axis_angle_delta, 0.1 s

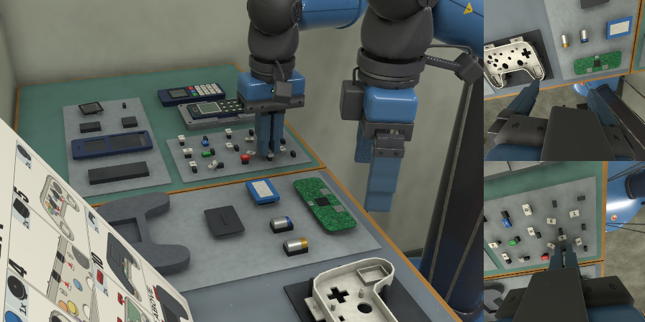R 433 -127 24, 0 0 -100, -92 38 0, 9. L 494 116 110, 0 0 -100, -71 -71 0, 94. Camera 959 420 448, -56 -65 -51, -76 65 1

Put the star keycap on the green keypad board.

right position: -0.3 -0.5 1.4; gripper: 0.7
left position: 0.0 0.0 0.0
